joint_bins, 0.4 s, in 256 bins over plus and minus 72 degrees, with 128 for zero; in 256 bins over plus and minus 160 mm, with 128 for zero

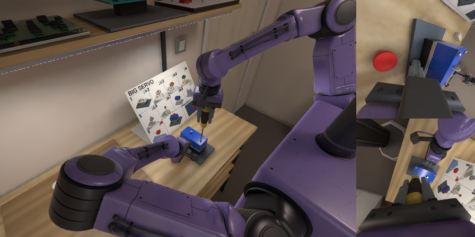R joints 153 8 54 105 -6 -79 136, 378 11 1104, 0 0 -100, 79 61 -1, 30. L joints 117 39 38 121 -49 -17 51, 418 46 889, 7 -63 -77, 8 -77 64, 0. Torso joints 755. Base. Camera 108 388 1523, 54 -49 -68, -67 -75 1

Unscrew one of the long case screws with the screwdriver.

128 128 128 128 128 128 130 55 128 128 128 128 128 128 128 1 128 128 128 128
